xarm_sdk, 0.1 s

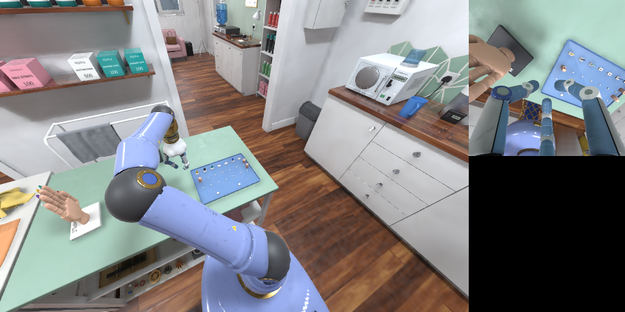R 534 135 191, -1 0 -100, -8 -100 0, 30, tips 0 -23 147, 20 11 147, -20 12 147. Base. Camera 13 117 731, 62 -30 -72, -43 -90 0
arm.set_servo_cartesian([533.7, 134.9, 191.1, 179.7, 0.3, -4.8])
arm.set_gripper_position(181)
arm.move_thumb(0.0, -23.2, 146.8)
arm.move_index(19.9, 11.4, 146.9)
arm.move_middle(-20.2, 11.6, 146.8)
base.move(0.0, 0.0, 0.0)

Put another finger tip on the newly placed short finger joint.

arm.set_servo_cartesian([536.9, 116.8, 171.6, 179.6, 0.1, -22.1])
arm.move_thumb(0.0, -23.3, 146.8)
arm.move_index(20.0, 11.5, 146.9)
arm.move_middle(-20.4, 11.6, 146.8)
